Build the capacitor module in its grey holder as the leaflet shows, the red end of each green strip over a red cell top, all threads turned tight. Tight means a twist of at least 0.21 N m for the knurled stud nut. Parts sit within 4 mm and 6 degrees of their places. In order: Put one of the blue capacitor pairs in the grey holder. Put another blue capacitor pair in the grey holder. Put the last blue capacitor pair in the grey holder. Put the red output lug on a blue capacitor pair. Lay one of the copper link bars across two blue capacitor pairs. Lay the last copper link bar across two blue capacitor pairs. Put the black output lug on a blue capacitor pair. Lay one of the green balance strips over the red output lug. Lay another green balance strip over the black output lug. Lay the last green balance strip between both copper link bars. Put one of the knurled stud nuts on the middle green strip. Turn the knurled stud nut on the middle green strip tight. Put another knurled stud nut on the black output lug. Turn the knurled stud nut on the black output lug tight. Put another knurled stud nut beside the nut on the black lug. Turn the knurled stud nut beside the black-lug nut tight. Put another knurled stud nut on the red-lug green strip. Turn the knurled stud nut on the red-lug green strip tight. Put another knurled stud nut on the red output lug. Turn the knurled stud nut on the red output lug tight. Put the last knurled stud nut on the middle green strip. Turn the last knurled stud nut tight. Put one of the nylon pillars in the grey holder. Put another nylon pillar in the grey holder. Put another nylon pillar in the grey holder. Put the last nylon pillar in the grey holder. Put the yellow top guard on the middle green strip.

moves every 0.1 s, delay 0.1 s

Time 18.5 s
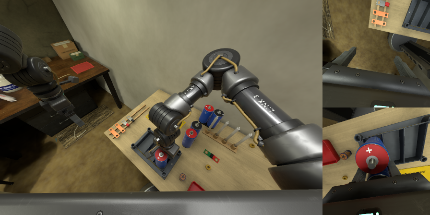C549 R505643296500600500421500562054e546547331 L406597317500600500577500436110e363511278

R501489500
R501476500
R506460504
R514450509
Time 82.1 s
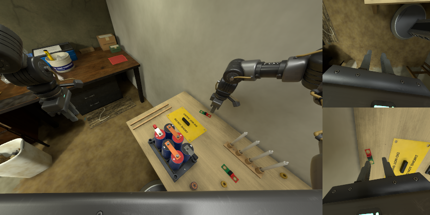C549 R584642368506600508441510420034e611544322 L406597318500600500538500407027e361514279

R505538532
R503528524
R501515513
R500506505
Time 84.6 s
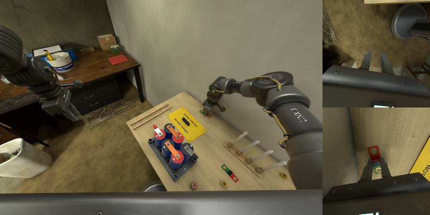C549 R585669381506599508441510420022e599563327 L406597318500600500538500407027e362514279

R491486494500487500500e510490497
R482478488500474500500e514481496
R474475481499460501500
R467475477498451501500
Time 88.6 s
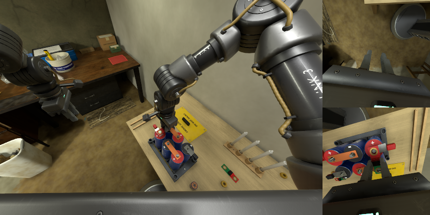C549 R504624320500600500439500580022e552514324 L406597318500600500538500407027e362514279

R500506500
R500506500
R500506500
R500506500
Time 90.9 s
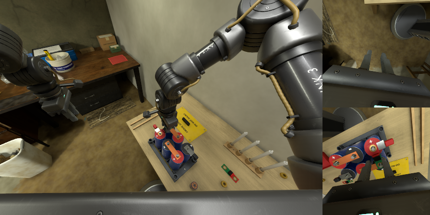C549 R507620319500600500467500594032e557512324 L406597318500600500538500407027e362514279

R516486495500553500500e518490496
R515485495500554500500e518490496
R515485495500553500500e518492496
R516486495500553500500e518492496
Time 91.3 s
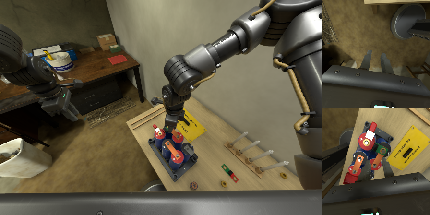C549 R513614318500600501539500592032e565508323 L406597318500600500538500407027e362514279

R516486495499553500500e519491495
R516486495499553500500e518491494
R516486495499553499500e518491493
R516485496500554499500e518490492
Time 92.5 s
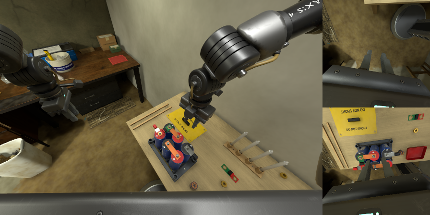C549 R531598313500600500560500420032e586497314 L406597318500600500538500407027e362514279

hold
hold
hold
hold
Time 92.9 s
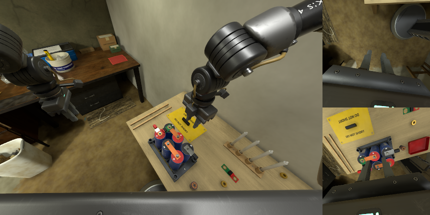C549 R532597312500600500553500415032e587497313 L406597318500600500538500407027e362514279

B500500499
B498500493
B496500483
B493500471
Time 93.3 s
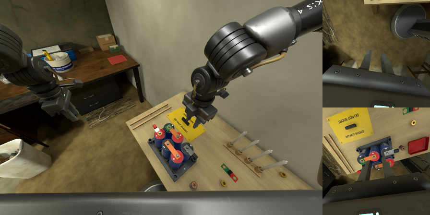C549 R532597312500600500553500415032e587497313 L407597318500600500538500407027e362514279

L502499499 B491500460
R502499499500500500500 L503499500 B489501450
R502499499 B487501441
B485501435
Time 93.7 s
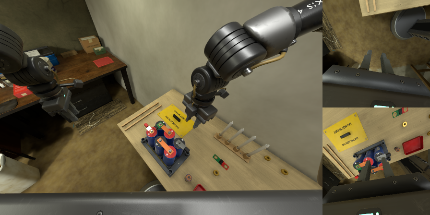C549 R532597312500600500553500415032e586497313 L407597318500600500538500407027e362514279

R501500499 B483501429
B482501424
B481501419
L501499500 B481502417
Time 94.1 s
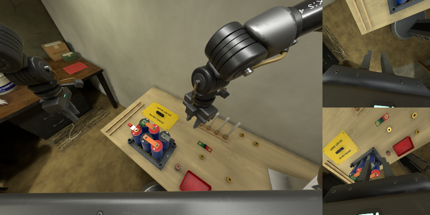C549 R532597312500600500553500415032e587497313 L407597318500600500538500407027e362514279

B481502416
B481502418
B482501423
B483501427
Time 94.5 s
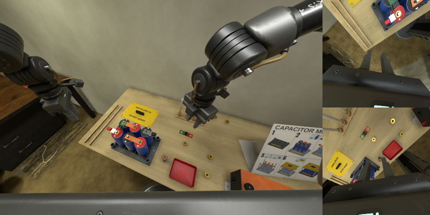C549 R532597312500600500553500415032e586497313 L407597318500600500538500407027e362514279

B483501430
B485501436
L500500499 B488501446
B490501455
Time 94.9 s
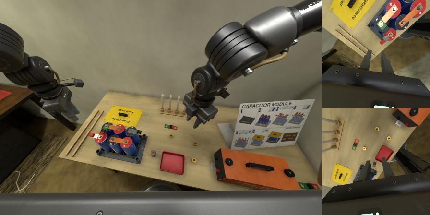C549 R532597312500600500553500415032e586497313 L407597318500600500538500407027e362514280

B492501465
R498500500 L498501500 B494500476
R498500500 B497500487
L498500499 B499500492
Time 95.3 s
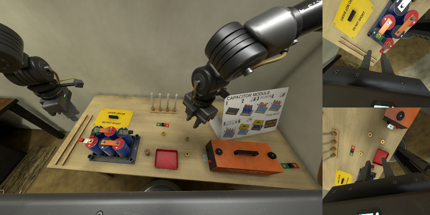C549 R532597312500600500553500415032e586497313 L407597318500600500538500407027e362514279

R499500501 B500500484
L500500501 B500500469
B500500452
B500500439
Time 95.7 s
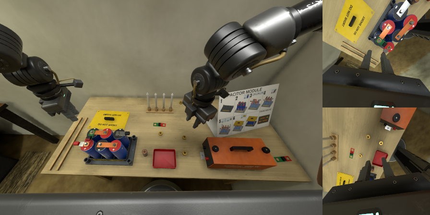C549 R532597312500600500553500415032e587497313 L407597318500600500538500407027e362514279

R503500499 L503499501 B500500430
R503500499 B500500428
B500500429
B500500435
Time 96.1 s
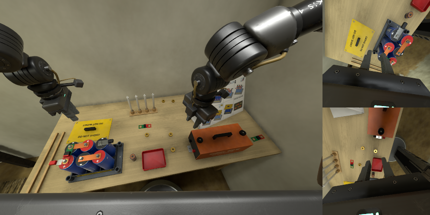C549 R532597312500600500553500415032e586497313 L407597318500600500538500407027e362514279

B500500444
R499500500 B500500457
L499500499 B500500472
R498500500
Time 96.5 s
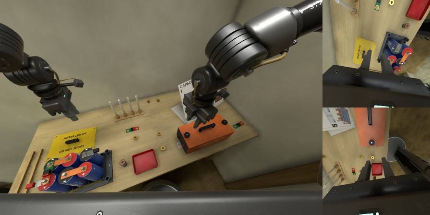C549 R532597312500600500553500415032e586497313 L406597318500600500538500407027e361514279

L498500498
hold
hold
hold
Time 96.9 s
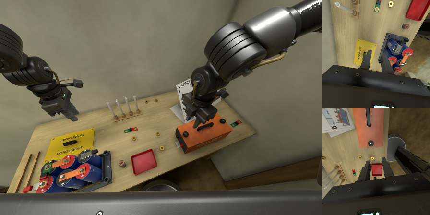C549 R532597312500600500553500415032e587497313 L407597318500600500538500407027e362514279

R501500500
hold
hold
R501501500500501500500
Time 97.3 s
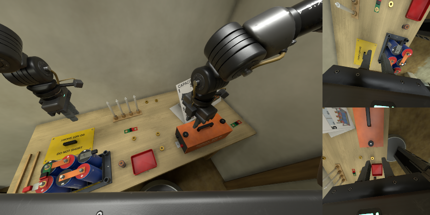C549 R532597312500600500553500415032e586497313 L406597318500600500538500407027e362514279

R512505505500505500500
R525511510500511500500
R540518517500517500500
R550523521500522500500
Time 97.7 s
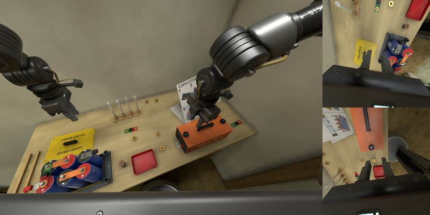C549 R540601316500600500542500409032e595502314 L407597318500600500538500407027e362514279

R554525523500524500500e547525493
R556526523500525500500e546525490
R555526522501525500500e546529488
R555525522501525499500e547535487
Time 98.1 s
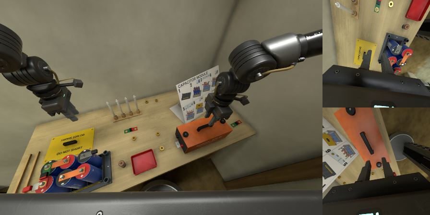C549 R562612326499600500509500400032e614512311 L406597318500600500538500407027e362514279

R555526523500525499500
R556525524500525500500
R555525524501524500500e531532484
R555525524501524499500e529533484
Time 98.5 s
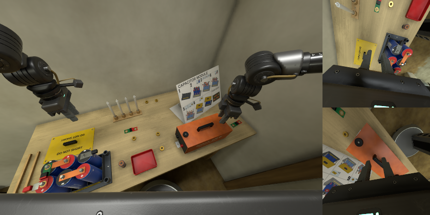C549 R584622335499600500475499403032e629526304 L406597318500600500538500407027e361514279

R554526523501524499500e520527488
R554528523500525500500
R553530524501524500500e513529493
R552533523501523500500e510532496
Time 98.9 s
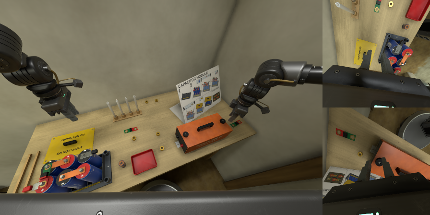C549 R605633345500600499444499417032e637537301 L407597318500600500538500407027e362514279

R550535522501523499500
R548536522501522499500
R546536522501521500500
R544534521501520500500
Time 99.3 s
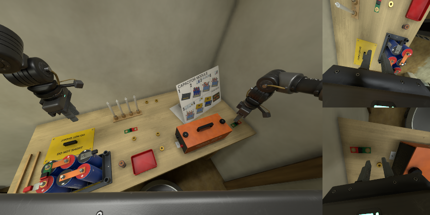C549 R625648354500600499421500438032e637549302 L406597318500600500538500407027e361515279

R535528518501517500500
R525521513501512499500
R512511508501507500500
R504503504
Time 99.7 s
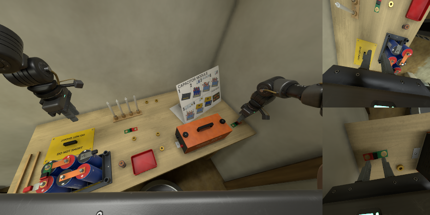C549 R636657359500600500411500454032e633556305 L406597318500600500538500407027e361514279

R500500502
hold
hold
hold
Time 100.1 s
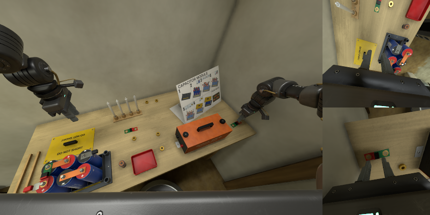C549 R637658359500600500411500454032e634557306 L406597318500600500538500407027e362514279

hold
hold
R499499500
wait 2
R499500500
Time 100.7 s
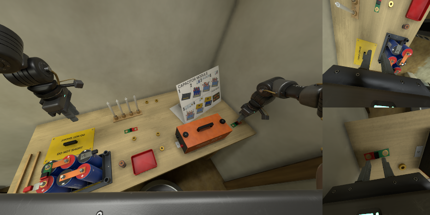C549 R636657359500600500411500454032e633557306 L406597318500600500538500407027e362514279

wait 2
R501510499
R501520499
R501526498499499499500
R501525500
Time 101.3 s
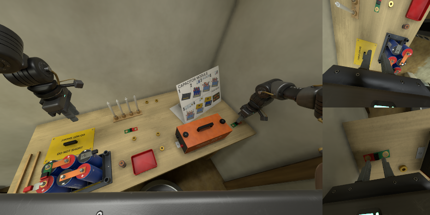C549 R637662359500600500411500454032e632561307 L407597318500600500538500407027e362514279

R501519500
R500512500
hold
R500501499
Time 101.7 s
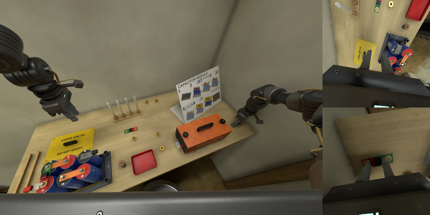C549 R637669359501600499412500453032e630565308 L406597318500600500538500407027e362514279

R500500500
hold
hold
R500500500500500500468
hold
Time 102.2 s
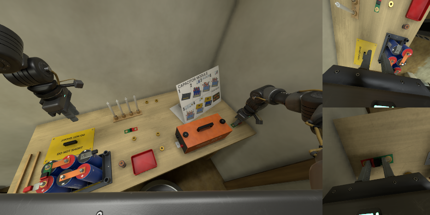C549 R637670359501600500411500453032e630565308 L406597318500600500538500407027e362515279

hold
hold
R497493499500498500500
R491481498500493500500
